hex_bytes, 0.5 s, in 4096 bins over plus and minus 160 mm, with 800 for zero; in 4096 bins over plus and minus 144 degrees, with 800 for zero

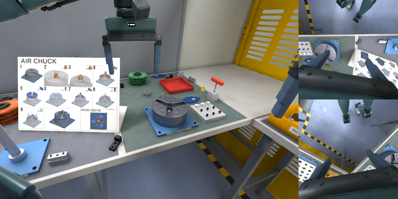R 287 143 174, 0 100 0, -93 0 37, 110. L -41 124 361, 0 100 0, -100 0 -10, 110. Base. Head 22 32. Camera 411, 0 53 85, 100 0 0

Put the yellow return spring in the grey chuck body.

8008008008008008000006DA8A77F48047FE78A000800800800800800
